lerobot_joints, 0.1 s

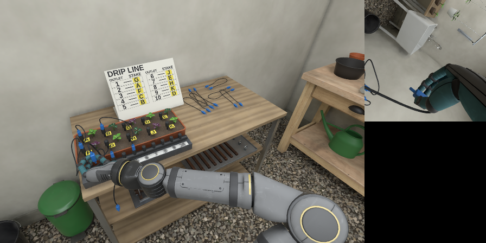R joints -89 -58 -63 139 34 -7 -167, 460 150 1117, 97 14 -18, -14 99 0, 8, tips 13 29 104, 18 49 105, 3 50 104. Torso joints 515. Base. Camera 31 66 1544, 71 -32 -63, -40 -91 0
{"j1.pos": -89.0, "j2.pos": -58.0, "j3.pos": -63.2, "j4.pos": 139.4, "j5.pos": 34.0, "j6.pos": -7.4, "j7.pos": -166.6, "grip.pos": 10, "thumb_x.pos": 12.8, "thumb_y.pos": 28.8, "thumb_z.pos": 103.9, "index_x.pos": 18.1, "index_y.pos": 48.8, "index_z.pos": 104.9, "middle_x.pos": 3.0, "middle_y.pos": 49.6, "middle_z.pos": 104.5, "t1.pos": 515.1, "forward.pos": 0.0, "left.pos": 0.0, "turn_left.pos": 0.0}

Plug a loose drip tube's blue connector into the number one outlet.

{"j1.pos": -89.7, "j2.pos": -59.0, "j3.pos": -64.1, "j4.pos": 140.1, "j5.pos": 33.1, "j6.pos": -8.3, "j7.pos": -167.0, "grip.pos": 0, "thumb_x.pos": 14.8, "thumb_y.pos": 43.3, "thumb_z.pos": 98.5, "index_x.pos": 17.0, "index_y.pos": 38.8, "index_z.pos": 101.1, "middle_x.pos": 3.4, "middle_y.pos": 44.1, "middle_z.pos": 102.0, "t1.pos": 489.4, "forward.pos": -0.2, "left.pos": 0.1, "turn_left.pos": 0.0}
